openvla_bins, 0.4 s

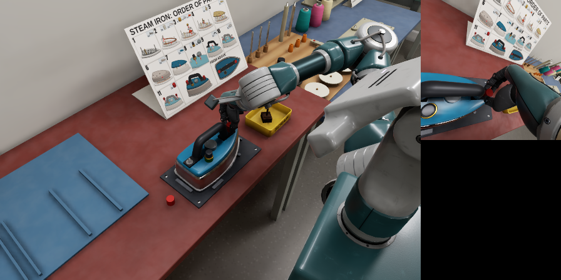R 54 -43 872, -1 69 73, -33 -69 65, 11, tips 14 31 124, 24 57 125, 6 57 125, -10 42 57, -22 41 51. Base. Camera 707, 0 -69 -72

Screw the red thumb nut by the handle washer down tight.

128 128 129 128 169 170 0 128 128 128 128 128 128 128 128 128 128 128 128 128 129 127 128 128 128
